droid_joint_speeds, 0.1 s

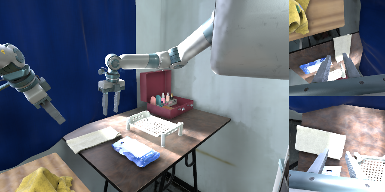R joints 55 34 -69 92 56 -86 68, 645 -204 137, 13 0 -99, -26 -96 -3, 56. L joints 73 39 -92 94 -87 49 -61, 643 91 211, 9 -54 -84, 93 -25 26, 39. Torso joints 878. Base. Camera 70 454 461, 47 -84 -27, -87 -49 1

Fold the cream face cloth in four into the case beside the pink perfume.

[-0.12, -0.06, 0.05, -0.36, 0.12, 0.18, -0.15, 0.57, 0.00, 0.00, 0.00, 0.00, 0.00, 0.00, 0.00, 0.70, 0.000, 0.000, 0.000, 0.00]
